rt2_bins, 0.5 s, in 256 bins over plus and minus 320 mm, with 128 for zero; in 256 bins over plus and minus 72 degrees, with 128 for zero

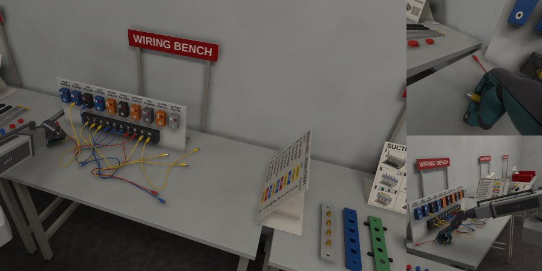R 575 403 -3, -18 33 -93, 87 50 1, 10, tips 17 27 104, 17 69 105, 7 37 87, -8 31 78, -18 32 70. Base. Camera -71 -984 1047, 68 44 -58, 58 -81 6

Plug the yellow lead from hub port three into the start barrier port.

0 128 128 128 128 128 128 250 128 130 128 129 124 127 128 128 128 128 128 128 128 128 128 128 128 128
